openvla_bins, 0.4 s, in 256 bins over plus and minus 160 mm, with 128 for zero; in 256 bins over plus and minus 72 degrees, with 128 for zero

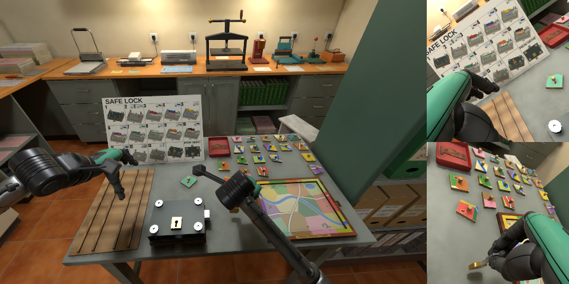R 72 179 563, -6 75 66, 51 -55 66, 0, tips 14 42 124, 20 53 126, 4 54 125, -12 48 122, -28 49 109. L -241 99 503, 13 67 73, 0 74 -67, 94, tips 15 8 124, 21 -98 127, 4 -103 125, -13 -103 122, -28 -102 104. Base. Head 0 36. Camera 1396, 0 -78 -63

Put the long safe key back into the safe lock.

129 118 121 128 120 138 0 128 128 128 128 128 128 128 128 128 128 128 128 128 128 128 139 129 128 125 140 115 223 128 126 127 128 132 128 128 134 128 128 132 128 128 129 129 128 128 128 128 128
